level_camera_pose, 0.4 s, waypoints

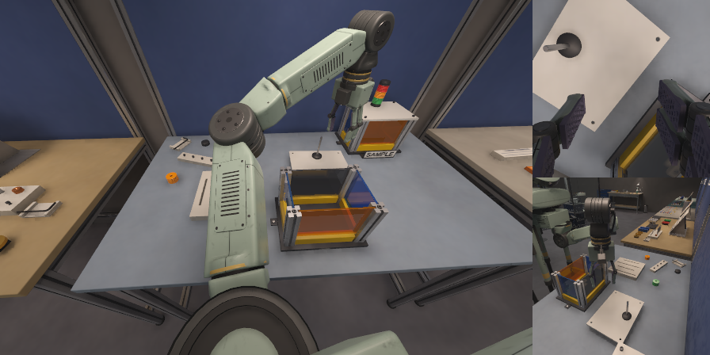R 236 291 507, 5 100 4, 60 0 -80, 62. Base. Camera 500, 0 70 71, 100 0 0
R559573377505600504560500420062 B500500500

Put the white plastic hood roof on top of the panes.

R556582400501600501509501400062
